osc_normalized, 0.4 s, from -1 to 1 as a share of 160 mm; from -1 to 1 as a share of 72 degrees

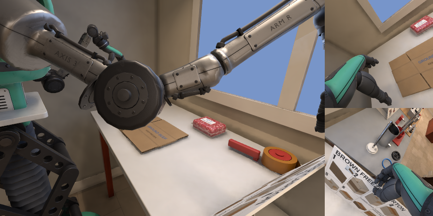R 413 -645 307, 3 29 -96, -6 -95 -29, 9, tips 16 33 124, 21 58 125, 5 57 125, -12 57 121, -28 58 109. L 440 214 316, 0 0 -100, -100 0 0, 96, tips 15 12 123, 21 -106 124, 4 -106 125, -13 -107 122, -28 -104 102. Base. Camera 39 -647 435, 61 72 -34, 77 -64 1

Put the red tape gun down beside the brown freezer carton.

[0.364, 0.306, 0.127, -0.092, -0.068, 0.337, 0.02, -0.002, -0.076, 0.003, 0.000, 0.077, 0.002, 0.000, 0.088, 0.000, 0.000, 0.079, 0.006, -0.003, 0.092, 0.002, 0.000, 0.000, 0.000, 0.000, 0.000, 0.000, -1.00, 0.000, 0.000, 0.000, 0.000, 0.000, 0.000, 0.000, 0.000, 0.000, 0.000, 0.000, 0.000, 0.000, 0.000, 0.000, 0.000, 0.000, 0.000]
